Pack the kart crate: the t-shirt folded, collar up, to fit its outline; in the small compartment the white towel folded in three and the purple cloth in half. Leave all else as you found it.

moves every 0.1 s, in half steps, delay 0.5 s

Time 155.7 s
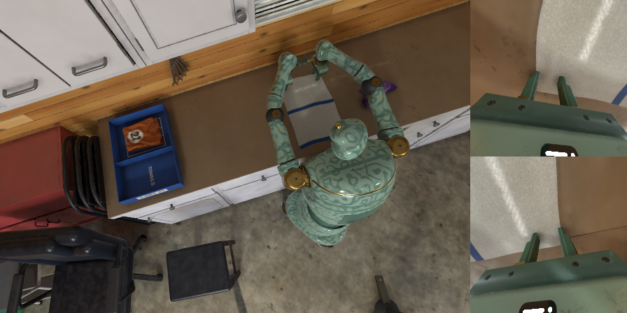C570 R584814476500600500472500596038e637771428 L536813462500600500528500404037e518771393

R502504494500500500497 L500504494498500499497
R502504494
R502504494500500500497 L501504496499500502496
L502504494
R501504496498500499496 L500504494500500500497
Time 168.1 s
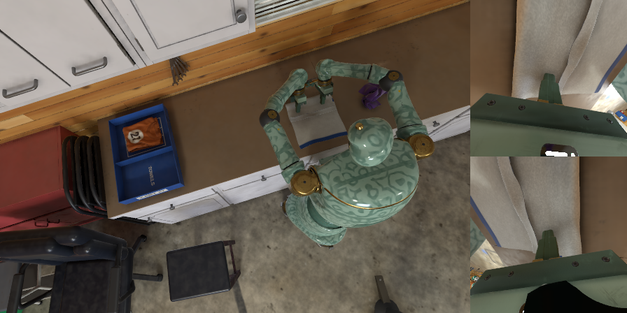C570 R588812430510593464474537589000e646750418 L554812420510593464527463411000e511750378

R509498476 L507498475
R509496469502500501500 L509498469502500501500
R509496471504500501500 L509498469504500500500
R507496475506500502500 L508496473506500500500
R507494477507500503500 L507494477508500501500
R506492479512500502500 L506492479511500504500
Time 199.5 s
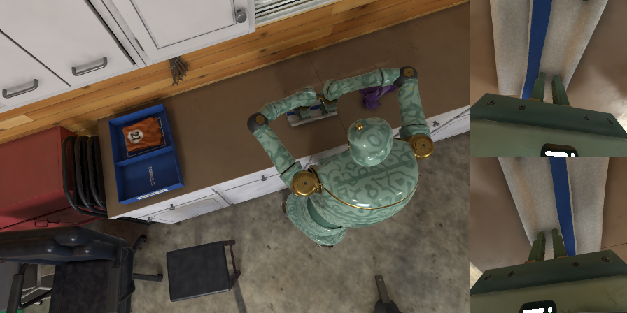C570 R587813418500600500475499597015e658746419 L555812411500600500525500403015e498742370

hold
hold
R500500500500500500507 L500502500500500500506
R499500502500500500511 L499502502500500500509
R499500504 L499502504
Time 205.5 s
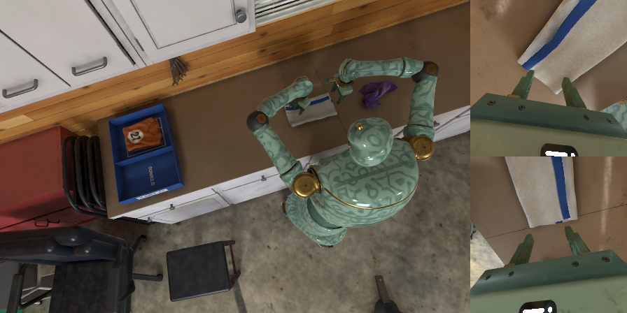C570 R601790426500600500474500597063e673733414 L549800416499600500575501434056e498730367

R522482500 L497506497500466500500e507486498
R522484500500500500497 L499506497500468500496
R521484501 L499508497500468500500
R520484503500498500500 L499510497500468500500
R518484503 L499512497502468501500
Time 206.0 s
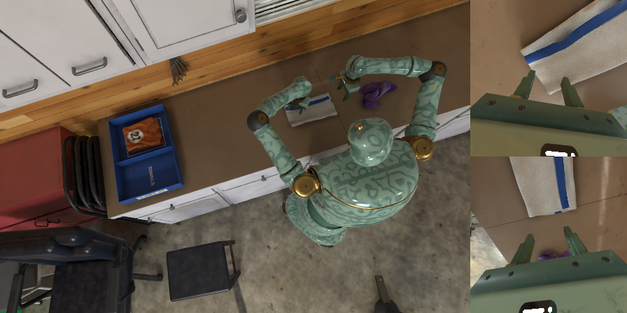C570 R607786427500600500473500596059e678732412 L548801416499600500591500459052e499728366

R519484501500500500497 L499512497502468501497
R517484500 L499510497500470500500
R517486500 L498512499500470500500
R515486501501498498500 L498512499500470500500
R515486501501498498497 L499512497500472500497
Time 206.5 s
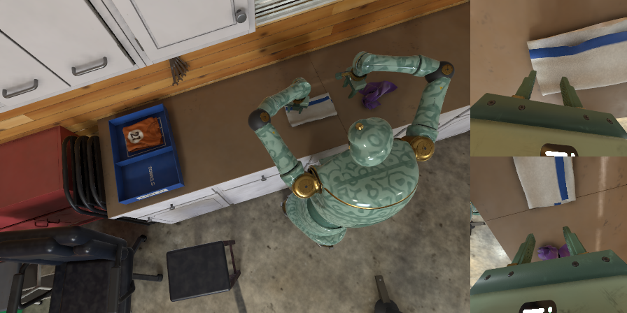C570 R613782428499600500472500596056e683730410 L547803416500600499599500487048e500726366

R513486501 L501510498500474500500
R513488501 L500510500502476501500
L500506500502484501500
hold
hold
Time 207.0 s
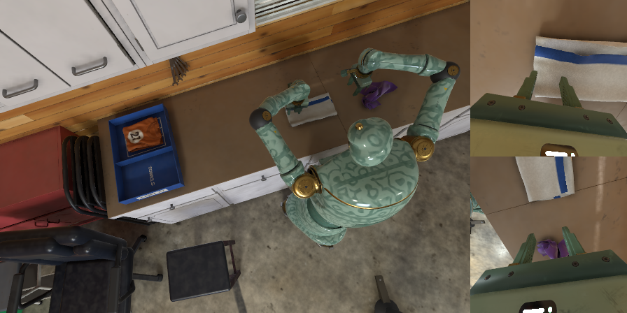C570 R616778428500600500472500596053e686729409 L547806415499600499599501513045e501725366

L501502498
L501506498
R501498498 L501510498
L500512500
L498512499
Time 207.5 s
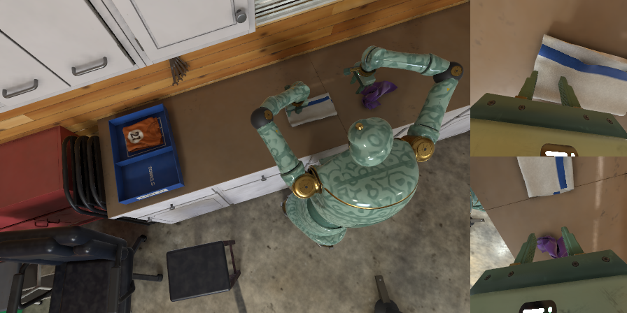C570 R619776428500600500472500596050e687728408 L547808415499600500596501529042e502725367

L499512497
L499510497
L501508498
hold
hold
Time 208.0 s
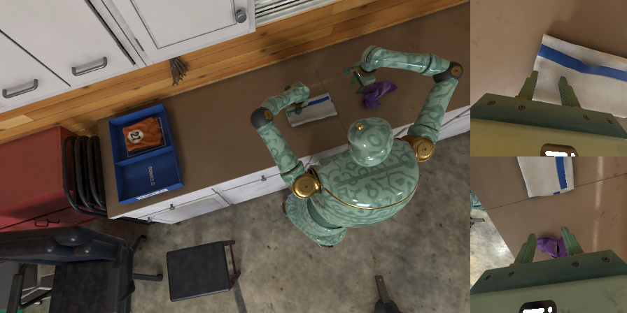C570 R619776428500600500472500596050e687728408 L547811415499600500596501529042e502726367

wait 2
L503504499498500499495
hold
L504502500500500500495
hold
L504504501500500500496
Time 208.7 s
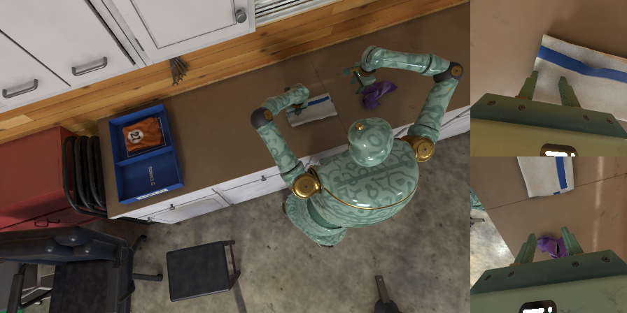C570 R619776428500600500472500596050e687728408 L547812415499600500596501529042e502727368

hold
L504502500501500498496
L504502500
L504502500500500500496
L504502500
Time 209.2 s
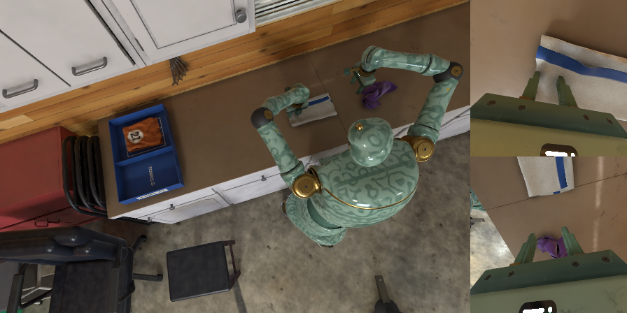C570 R619776428500600500472500596050e687728408 L547812415499600500596501529030e503727368

L504502500500500500495
L504502501
L504502501500500500496
L504502500
L504502500501500498492
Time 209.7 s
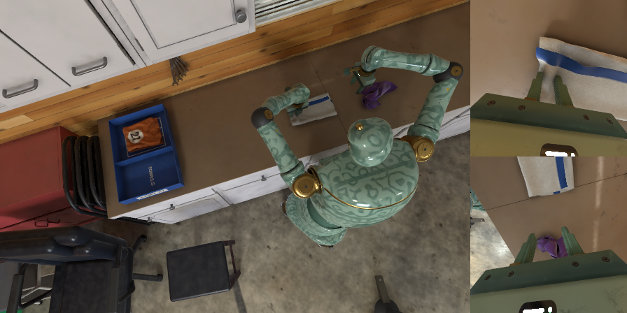C570 R619776428500600500472500596050e687728408 L548812416499600500596501529023e503727368

L504502500501500498492
L504502500500500500495
L504500500500500500495
L504500500500500500495
hold
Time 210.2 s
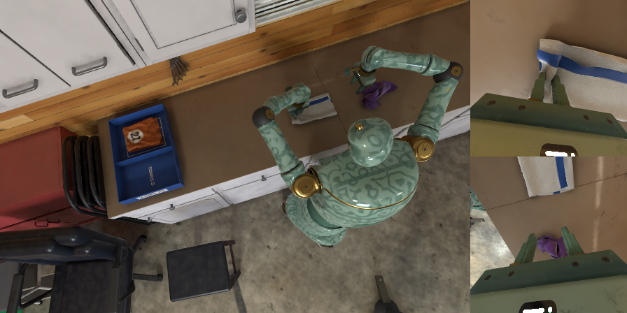C570 R619776428500600500472500596050e687728408 L549812416499600500596501529010e504727369

L500500500
hold
hold
L499494497501500496500
L497490497501500492500
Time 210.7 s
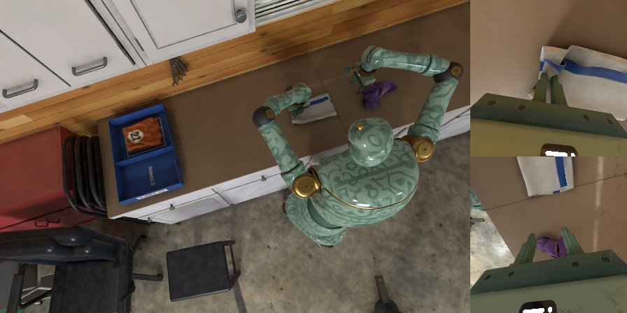C570 R619776428500600500472500596050e687728408 L550812416499600500596501529009e504727369

L495486496502502488500
L493486495502500488500
L490484492504500489500
L489482489504500489500
L487480489504500489500
L485480488502500488500
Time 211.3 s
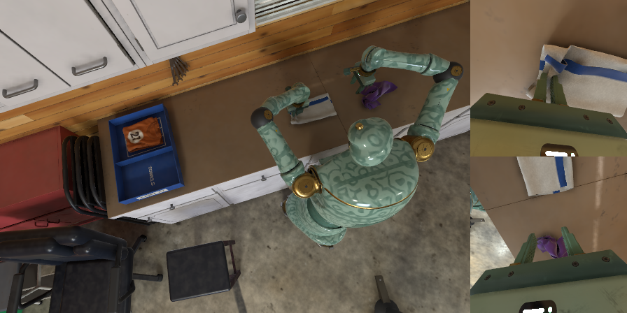C570 R619776428500600500472500596050e687728408 L549811416504600501596496528009e501727367

L484478485502498488500
L483476483502496488500
L479474477504492489500
L475474471504488489500
L472472466504486489500
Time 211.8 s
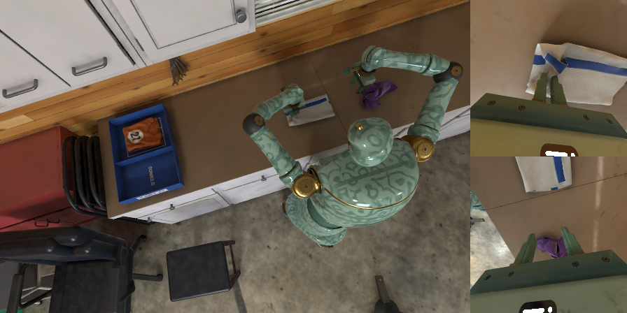C570 R619776428500600500472500596050e687728408 L546806414514599504595485528009e492728360

L472472466502486488500
L472476466501488492500
L472478466500492494500
L472480466501498496500
L470482465501500496500
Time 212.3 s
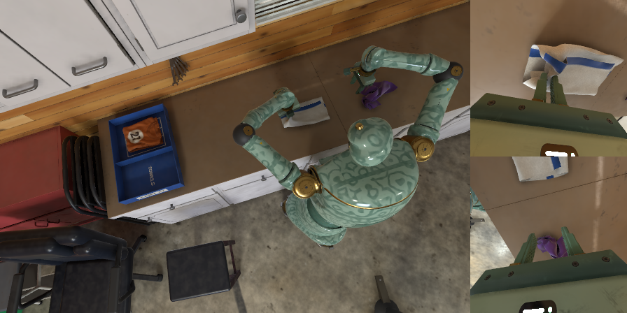C570 R619776428500600500472500596050e687728408 L540799407524597510590474535009e482727348

L472484468
L472484468501500498500
L473486469
L475488469501500498500
L477490470
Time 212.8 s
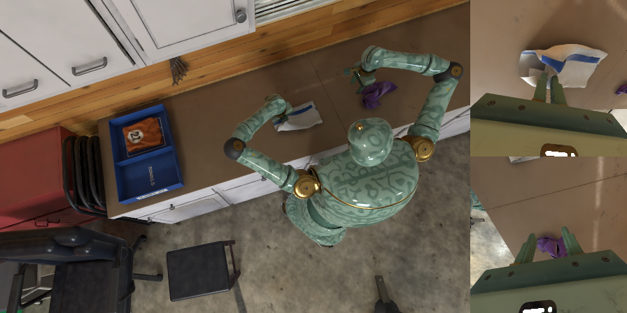C570 R619776428500600500472500596050e687728408 L532794399529595513586468539009e474729335

L478490473
L487494482
L496498494
hold
hold
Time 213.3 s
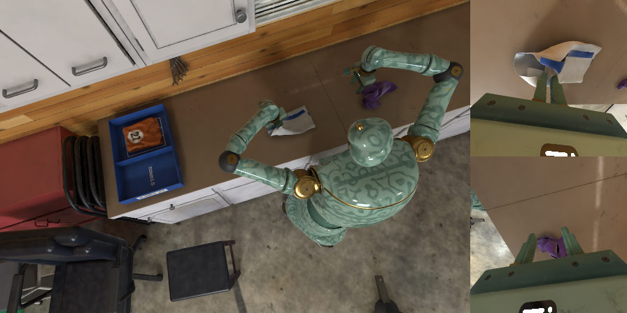C570 R619776428500600500472500596050e687728408 L525791391531594514585466539009e469732323

hold
hold
hold
B500503500
B500510500
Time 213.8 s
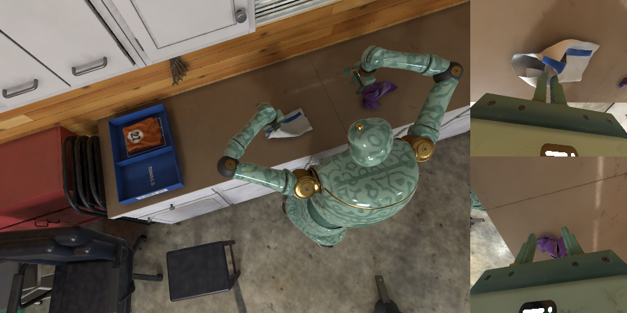C570 R619776428500600500472500596050e687728408 L523790389531594514586466539009e468733320

B500518500
B500526500
B500533500
B500540500
B500546500
B500552499
B500557499
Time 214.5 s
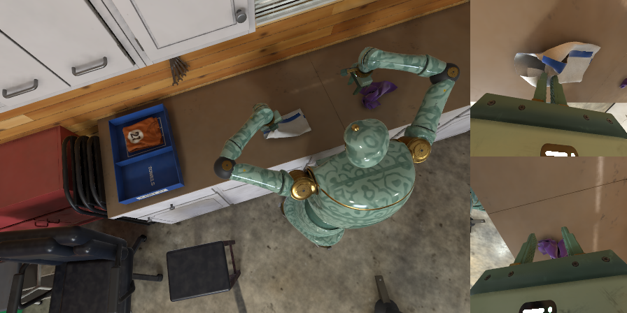C570 R612776426500600500472500596050e681728406 L517790387531594514586467539009e462733318

B500560500
B500562500
B500563500
B500563500
B500563500
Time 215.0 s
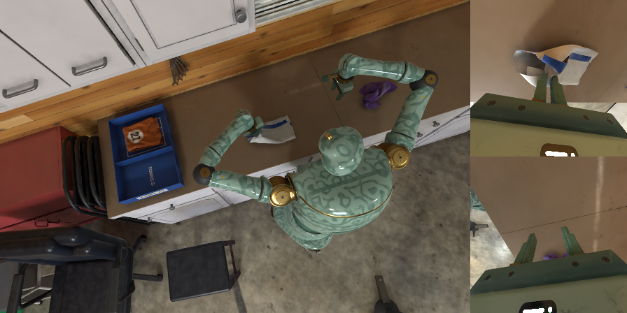C570 R589776419500600500472500596050e657728399 L494790380531594514586466539009e438733312

B500561500
B500557500
B500553500
B500548500
B500542500
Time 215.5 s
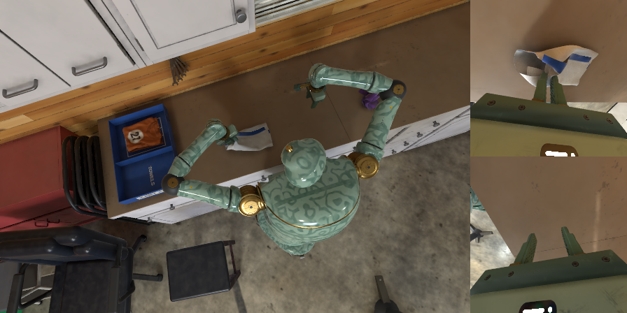C570 R561776411500600500472500596050e633728391 L465790372531594514586466539009e413733304

B500536500
B500529500
B500520500
B500512500
hold
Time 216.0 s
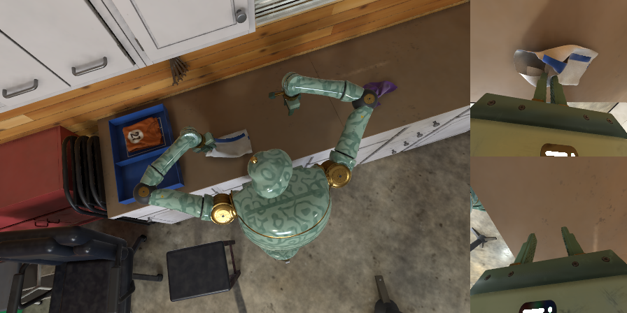C570 R532776402500600500472500596050e601728382 L437790363531594514586466539009e382733295

hold
hold
hold
hold
L495490496500502500500
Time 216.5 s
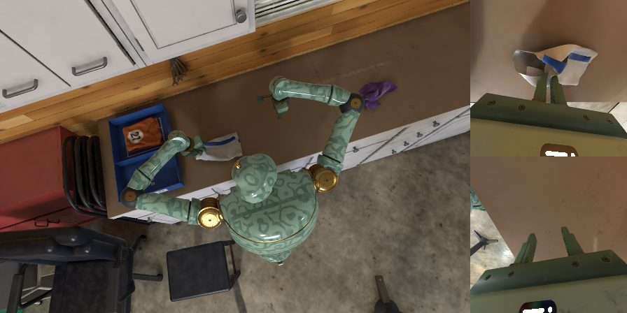C570 R523776400500600500472500596050e592728379 L428790361531594514586466539009e372733292

L488480493500504500500
L485474490500504500500
L483474489500504500500
L478474490499504502500e494514487
L476476489499504502500
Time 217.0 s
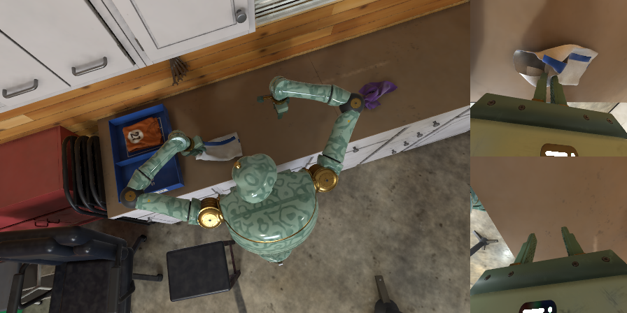C570 R523776400500600500472500596050e592728379 L428790360531594514586466539009e372733292

L475478488499504502500
L475476488499504502500
L473476487499504502500
L468480488499504502500
L464482487499504502500
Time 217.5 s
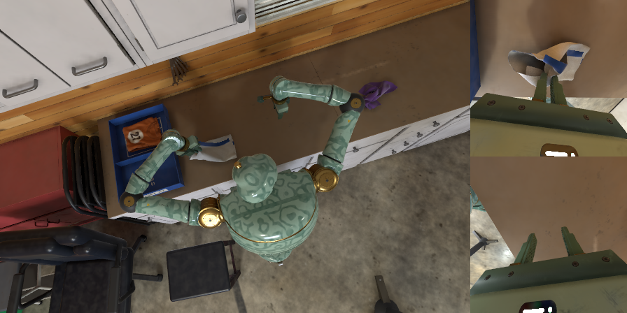C570 R523776400500600500472500596050e592728379 L422783358531594513587467535009e371735288

L463480486499504504500
L461480485500504504500
L459482484502504505500
L455486483502502505500
L451490483500502506500
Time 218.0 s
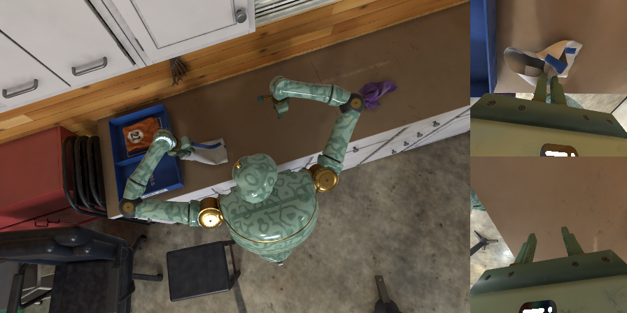C570 R523776400500600500472500596050e592728379 L415778355530595512589468532009e370736283

L449494483500502506500
L449498483498502506500
L445498481498502506500
L442500482498502506500
L441500482
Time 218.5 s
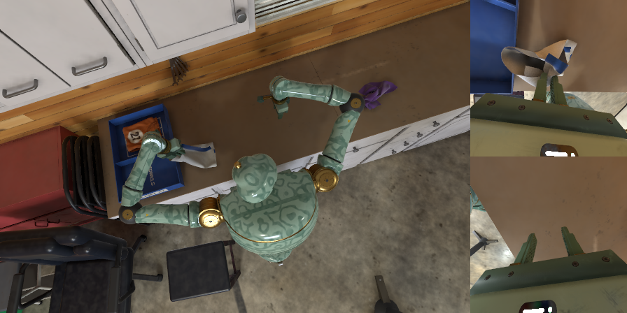C570 R523776400500600500472500596050e592728379 L403774351527596512591471529009e370739277

L441500480499502504500
L439500479498502506500
L441502482498500506500
L441504482498500506500
L441508482498500506500
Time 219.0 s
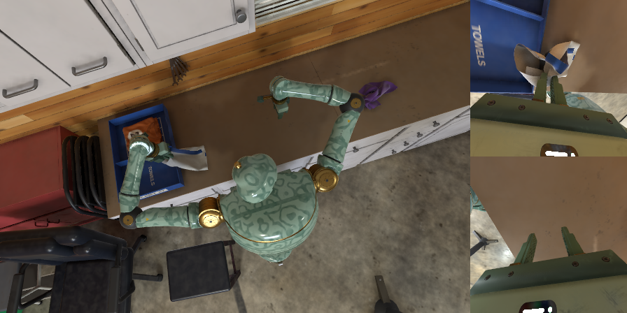C570 R523776400500600500472500596050e592728379 L388774347523597511593475528009e369743272

L441512482497500507500
L442514482495500507500
L445516481495500507500
L447516482
L451516483498500506500
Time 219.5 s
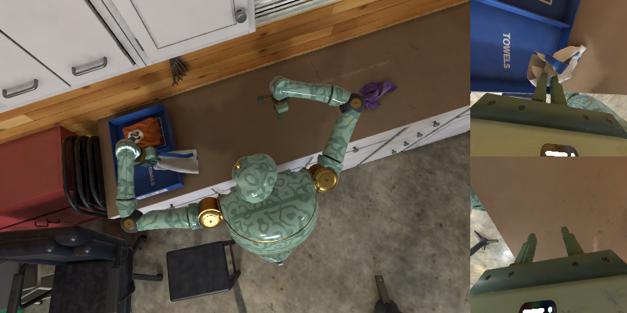C570 R523776400500600500472500596050e592728379 L373775342520598509594478527009e369746269

L453518484498500506500
L456518486498500506500
L458518486498500506500
L461518490498500506500
L464518488496500505500
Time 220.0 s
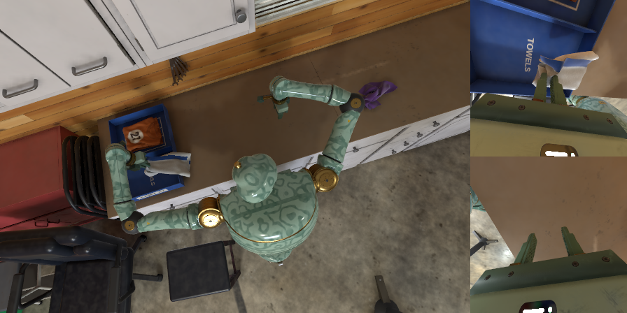C570 R523776400500600500472500596050e592728379 L358779337516599506595483528009e369749268

L468518490
L469518491498500506500
L471518491
L474518490499500504500
L483510494
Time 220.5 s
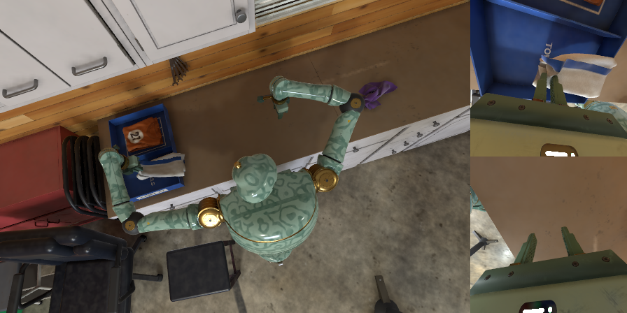C570 R523776400500600500472500596050e592728379 L348784334512599504595488528009e368750268

hold
hold
hold
hold
L501500498
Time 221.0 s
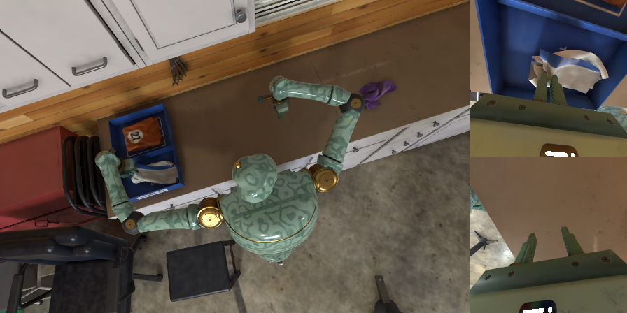C570 R523776400500600500472500596050e592728379 L341789332509600502595491528008e368750269

L499500497
L493502497
L484506496499500502500
L479510494
L479512494
L477514493501500503500
L477516493500500504500
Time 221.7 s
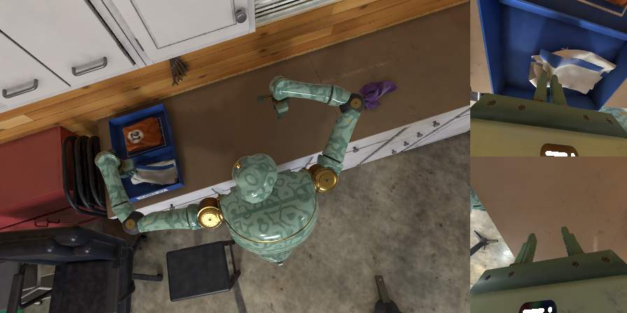C570 R523776400500600500472500596050e592728379 L340789332509600502596491528008e368751269

L479518494499500504500
L482522495499500504500
L482522495
L485524494499500504500
L489522496
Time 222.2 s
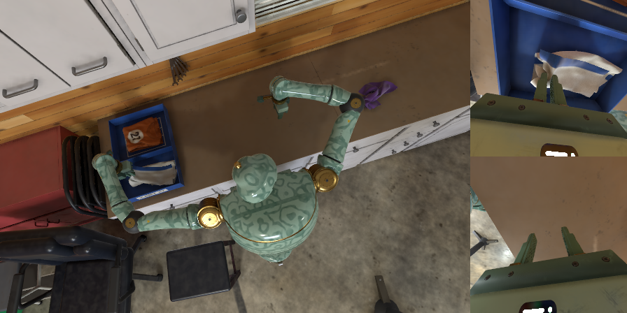C570 R523776400500600500472500596050e592728379 L334793331507600502596493528008e368751269

L493518497501500503500
L494508498501500503500
L499502497
hold
hold
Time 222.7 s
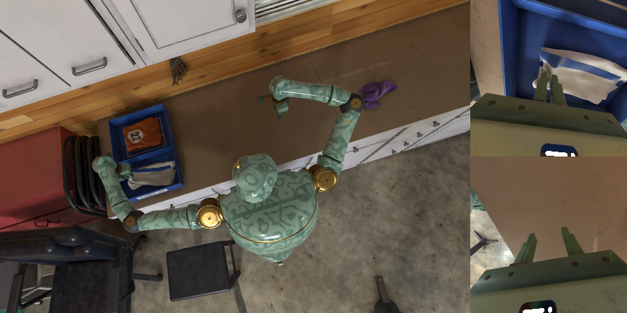C570 R523776400500600500472500596050e592728379 L330798330504600501596496528008e368751270

L500498500
hold
L499504502
L499508504
L496512505499500502500
L497514503
L499516504
